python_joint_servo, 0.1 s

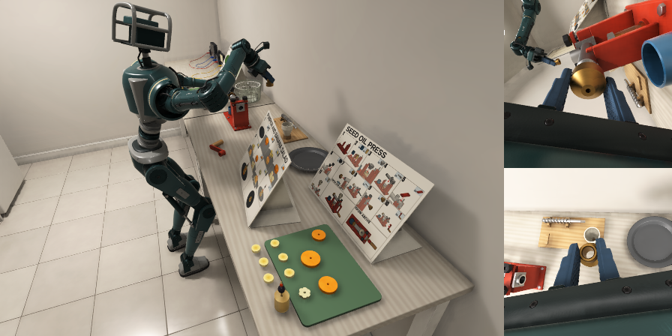R joints 141 72 -112 115 -91 75 39, 483 -324 351, 67 5 -74, 8 -100 0, 22. L joints 58 42 -69 62 161 -84 134, 501 147 129, -21 -98 0, 55 -11 -83, 44. Torso joints 396. Base. Camera -249 -1486 785, 39 74 -55, 87 -50 -5
right.servo_j([2.463, 1.254, -1.957, 2.004, -1.586, 1.303, 0.682])
right.gripper.move(0.022)
left.servo_j([1.010, 0.732, -1.200, 1.083, 2.808, -1.469, 2.338])
left.gripper.move(0.044)
torso.move(0.396)
base.move(0.000, 0.000, 0.000)

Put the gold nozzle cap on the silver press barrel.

right.servo_j([2.464, 1.254, -1.957, 2.005, -1.586, 1.303, 0.682])
right.gripper.move(0.015)
left.servo_j([0.984, 0.725, -1.154, 1.099, 2.779, -1.462, 2.485])
left.gripper.move(0.038)
